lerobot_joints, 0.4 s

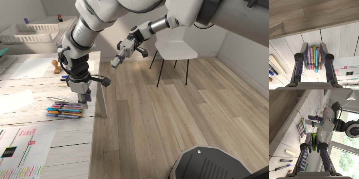R joints 90 -13 30 76 -75 -38, 695 107 909, -11 94 -33, -23 30 93, 9. L joints 110 4 65 -3 -42 28, 692 292 820, 5 1 -100, -51 86 -2, 30. Torso joints 633. Camera 314 480 1234, 43 -60 -67, -80 -60 2
{"right_j1.pos": 90.1, "right_j2.pos": -13.1, "right_j3.pos": 29.8, "right_j4.pos": 76.0, "right_j5.pos": -75.2, "right_j6.pos": -38.1, "right_grip.pos": 10, "left_j1.pos": 109.6, "left_j2.pos": 4.3, "left_j3.pos": 64.6, "left_j4.pos": -2.9, "left_j5.pos": -41.8, "left_j6.pos": 28.5, "left_grip.pos": 31, "t1.pos": 632.7}

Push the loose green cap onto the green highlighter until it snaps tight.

{"right_j1.pos": 93.0, "right_j2.pos": -13.9, "right_j3.pos": 34.3, "right_j4.pos": 77.4, "right_j5.pos": -69.6, "right_j6.pos": -27.0, "right_grip.pos": 0, "left_j1.pos": 108.1, "left_j2.pos": 4.2, "left_j3.pos": 62.6, "left_j4.pos": -3.5, "left_j5.pos": -42.8, "left_j6.pos": 31.4, "left_grip.pos": 31, "t1.pos": 632.8}
